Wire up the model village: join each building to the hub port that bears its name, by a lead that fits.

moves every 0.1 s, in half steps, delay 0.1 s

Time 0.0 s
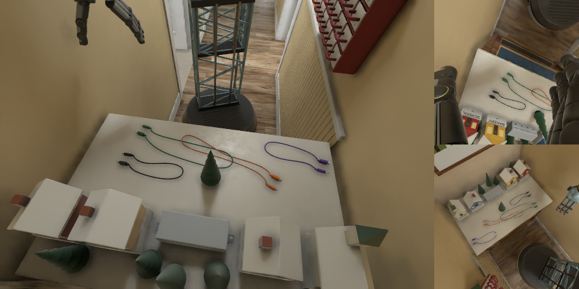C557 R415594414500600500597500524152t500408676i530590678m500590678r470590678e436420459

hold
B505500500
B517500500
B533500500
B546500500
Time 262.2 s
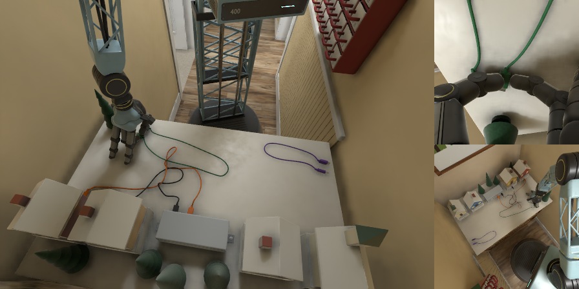C557 R427666364500600500457500410008t500484657i530615665m500515660r470622660e459489389

Rt500497502i500504497r500503497
R501504499i500505496
R500504497t500497503i500505496
R501506496i500505495
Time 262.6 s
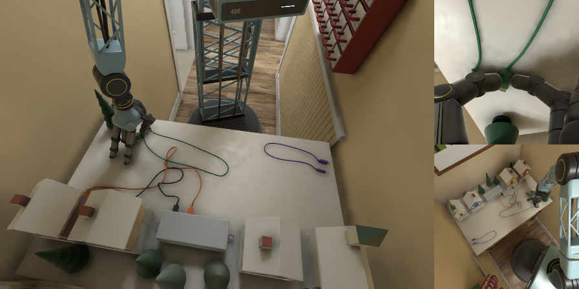C557 R427666364500600500457500410011t500482656i530618663m500516660r470621660e459489389

Ri500504496r500503497
Rt500498504i500504496
Ri500503497
Rr500503497
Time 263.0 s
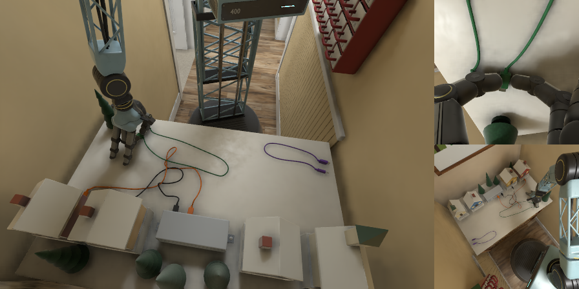C557 R427667363500600500457500410011t500482657i530620661m500516660r470620661e459489389

hold
R499504496500504500500t500497504i500503497r500503497
R497504494500508500500i500503497r500503497
R496504490500510500500t500497504i500503497r500506494
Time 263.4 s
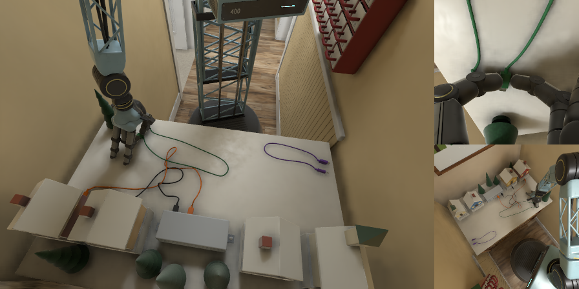C557 R427666363500600500456500410011t500482657i530618663m500516660r470618663e460489389

R496506490500512500500i500503497
R494506489500512500500
R496508490499512501500i500505496
R496508490499512501500t500499503i500506495
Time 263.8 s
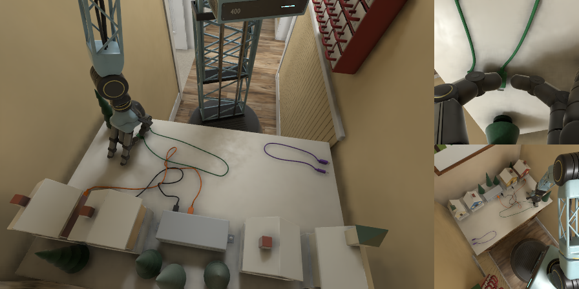C557 R427666362500600501449501414012t500481659i530615665m500516660r470618662e461489387

R497508491500510500500t500500502
R497508491500506500500i500505496
R499508496i500505496
Rt500500502i500505496
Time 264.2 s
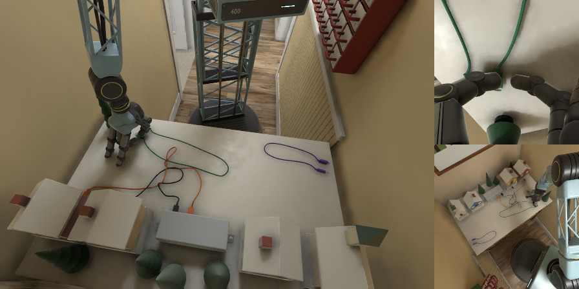C557 R426666361500600501444501417012t500481659i530619662m500516660r470619662e462490386

Ri500503497
Rt500500502
hold
Rt500499501
